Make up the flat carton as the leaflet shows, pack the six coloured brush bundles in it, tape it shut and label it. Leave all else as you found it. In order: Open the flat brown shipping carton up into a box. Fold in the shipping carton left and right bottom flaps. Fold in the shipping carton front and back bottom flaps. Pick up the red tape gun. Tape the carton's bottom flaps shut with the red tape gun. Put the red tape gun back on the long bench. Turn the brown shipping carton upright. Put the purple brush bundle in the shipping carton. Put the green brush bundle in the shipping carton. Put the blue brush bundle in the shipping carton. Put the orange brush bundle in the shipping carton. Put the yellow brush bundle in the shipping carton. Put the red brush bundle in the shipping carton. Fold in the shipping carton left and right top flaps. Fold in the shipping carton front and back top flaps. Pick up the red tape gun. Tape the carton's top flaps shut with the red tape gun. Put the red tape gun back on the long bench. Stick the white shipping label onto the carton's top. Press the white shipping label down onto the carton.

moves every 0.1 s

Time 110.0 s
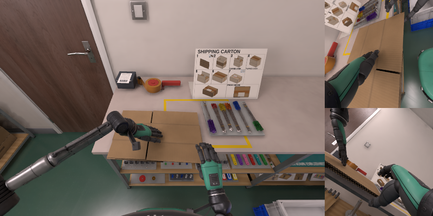C547 R540638312490550586494413550079t515498624i521590625m505595625r488597622l472598605e610581246 L478642326483598488421480442029t555396574i526356597m504347602r483355598l460379588e405584262 E500545

Rt500506500i500493500m499494500r500495500l500498501
R500501501t500506500m500494500r500495500l500495502
R500502501t500505500i500494500m500495500r500495500l500495502
Rt500505500i500494500m500495500r500495500l500495502
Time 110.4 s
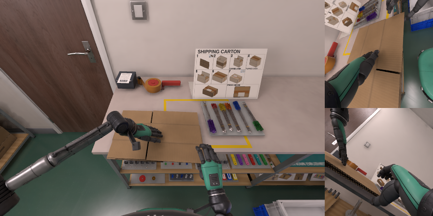C547 R540639312490550586494413550066t515505624i521583625m504588625r488591621l472592608e610581246 L478642326483598488421480442029t555396574i526356597m504347602r483355598l460379588e405584262 E500545

R499502501t500505500i500494500m500495500r500495500l500494501
Rt500505500i500495500m500495500r500495500
Rt500505500i500495500m500495500r500495500l500496500
R500502501t500505500i500496500m500495500r500495500l500496500
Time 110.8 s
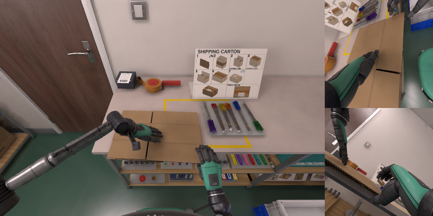C547 R540639312490550586494413550053t515511624i521576625m504582625r488585621l472585609e609581246 L478642326483598488421480442029t555396574i526356597m504347602r483355598l460379588e405584262 E500545

Rt500504500i500496500m500495500r500495500l500496500
Rt500504500i500496500m500496500r500495500l500496500
Rt500504500i500496500m500496500r500495500l500496500
Rt500499500i500496500m500496500r500495500l500496500
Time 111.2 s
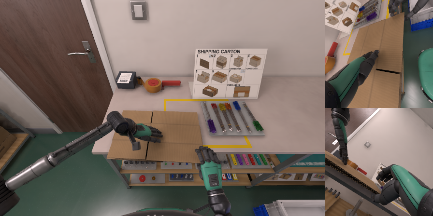C547 R540640312490550586494413550044t515515624i521571625m504577625r488579622l472580609e609581246 L478642326483598488421480442029t555396574i526356597m504347602r483355598l460379588e405584262 E500545

Ri500496500m500496500r500495500l500496500
Ri500496500m500496500r500495500l500496500
R500500500i500496500m500496500r500495500l500496500
Ri500496500m500496500r500495500l500496500
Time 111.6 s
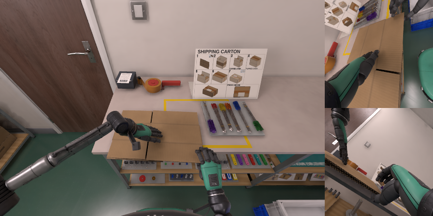C547 R540640312490550586494413550041t515513624i521566625m504572625r488572622l472575609e609581246 L478642326483598488421480442029t555396574i526356597m504347602r483355598l460379588e405584262 E500545

Ri500496500m500496500r500495500l500496500 Lm495510510
Ri500496500m500496500r500495500l500495500
Ri500496500m500496500r500495500l500495500
Ri500496500m500496500r500495500l500495500
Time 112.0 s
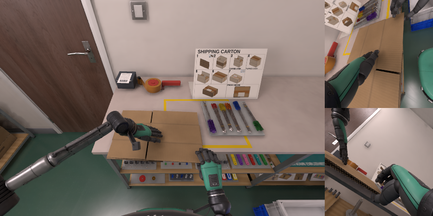C547 R540640312490550586494413550036t515513624i521561625m504567625r488566622l472569609e609581246 L478642326483598488421480442029t555396574i526356597m504347602r483355598l460379588e405584262 E500545

Ri500496500m500496500r500495500l500494500 Lm496510509
Ri500496500m500496500r500495500l500494500
Ri500496500m500496500r500495500l500494500
Ri500495500m500496500r500495500l500494500
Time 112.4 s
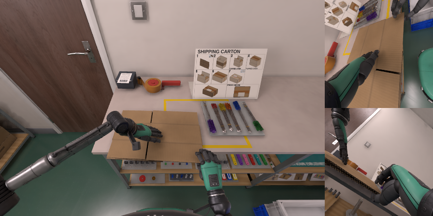C547 R540640312490550586494413550031t515513624i521557625m504562625r488560622l472562610e609581246 L478642326483598488421480442029t555396574i526356597m504347602r483355598l460379588e405584262 E500545

Ri500495500m500496500r500495500l500494500 Lm496510510
Ri500495500m500496500r500495500l501494500
Rm500496500r500495500l501494500
Rm500496500r500495500
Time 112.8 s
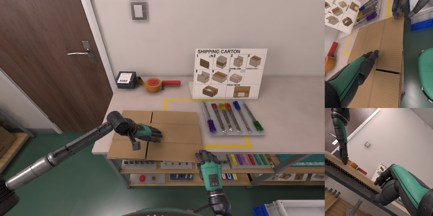C547 R540640312490550586494413550026t515513624i521551626m504557625r488554622l472555610e609581246 L478642326483598488421480442029t555396574i526356597m504347602r483355598l460379588e405584262 E500545

Rm500496500 Lm497510510
Rm500496500
Rt500510500i500499500m500501500
Rt501523497i499493497m500498498
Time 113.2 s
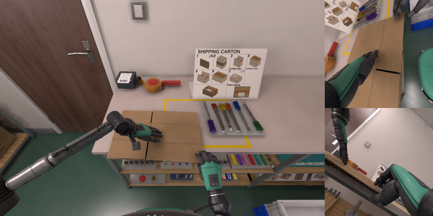C547 R540640312490550586494413550023t515514624i521550626m504553625r488551622l473553610e609581246 L478642326483598488421480442029t555396574i526356597m504347602r483355598l460379588e405584262 E500545

Rt500509500i500499500m500499500
Rt501520496i499492497m500495499r500496500l500496500
Rt503531489i499486493m501492497
Rt504541482i498480489m501490495
